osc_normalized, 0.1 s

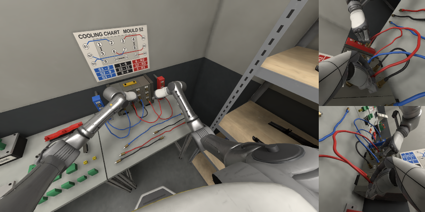R 743 -214 131, 61 4 -79, 4 100 8, 0, tips 18 39 122, 19 60 124, 7 48 69, -11 47 62. L 744 -16 135, 41 6 -91, -27 96 -5, 0, tips 18 -39 123, 19 -60 124, 7 -48 68, -11 -46 60. Base. Camera 130 -26 713, 65 -22 -73, -32 -95 0

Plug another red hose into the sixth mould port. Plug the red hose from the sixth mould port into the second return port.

[0.000, 0.000, 0.000, 0.000, 0.000, 0.000, 1.00, 0.000, 0.000, 0.000, 0.000, 0.000, 0.000, 0.000, 0.000, 0.000, 0.000, 0.000, 0.000, -0.015, -0.001, -0.006, 0.000, 0.000, 0.000, 1.00, 0.000, 0.000, 0.000, 0.000, 0.000, 0.000, 0.000, 0.000, 0.000, 0.000, 0.000, 0.000, 0.000, 0.000, 0.000]
